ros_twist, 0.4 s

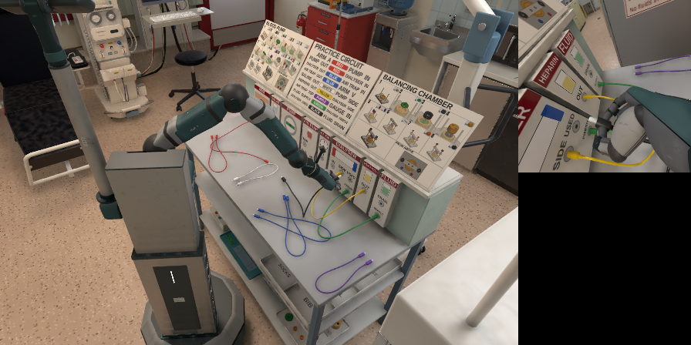R 107 -696 1030, 61 -61 -50, -78 -38 -49, 4, tips 17 32 107, 19 57 108, 6 45 62. Base. Camera -964 -304 1978, 77 -4 -64, -6 -100 0

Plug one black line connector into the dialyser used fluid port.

twist: {linear: {x: 0.040, y: -0.060, z: -0.072}, angular: {x: 0.48, y: 0.30, z: 0.39}}
gripper: {position: 0.000}
thumb: {thumb_x: 0.000, thumb_y: 0.000, thumb_z: 0.000}
index: {index_x: 0.000, index_y: 0.000, index_z: 0.000}
middle: {middle_x: 0.000, middle_y: 0.000, middle_z: 0.000}
cmd_vel: {linear: {x: 0.000, y: 0.000}, angular: {z: 0.000}}
